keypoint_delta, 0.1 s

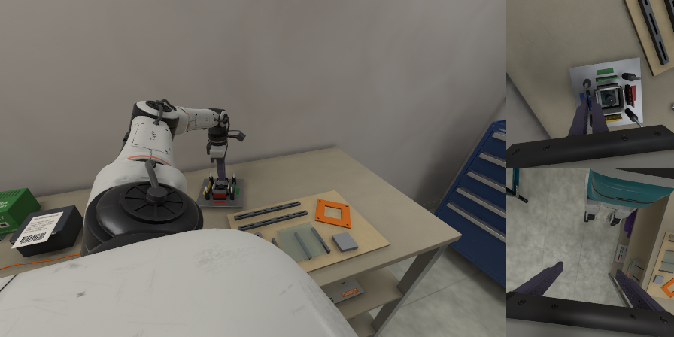R 319 188 -83, 0 100 0, -34 0 94, 128. L -123 507 700, 0 100 0, -1 0 -100, 9. Base. Head 70 33. Camera 1393, 0 54 84, 100 0 0

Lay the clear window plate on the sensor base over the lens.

R500500500 L501497501500500491500500509 B500500500 E500500
